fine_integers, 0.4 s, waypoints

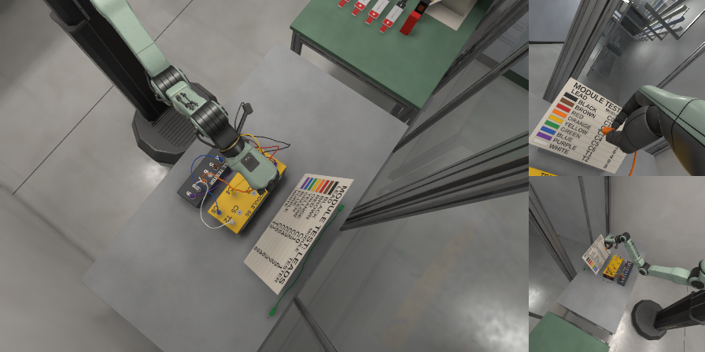R 836 -114 394, 22 -2 -98, 97 -8 22, 0, tips 24 43 149, 22 68 151, 8 53 78, -14 49 70. Base. Camera 947 -266 1289, -14 17 -98, 77 64 0
83613,-11395,39395,21854,20133,2252,0,2371,4258,14869,2218,6838,15057,782,5284,7824,-1376,4904,6975,0,0,0

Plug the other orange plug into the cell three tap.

82272,-11554,30536,21085,18610,-1127,0,2797,7844,13186,2863,3158,13160,776,5282,7810,-1376,4975,7059,-14,0,4
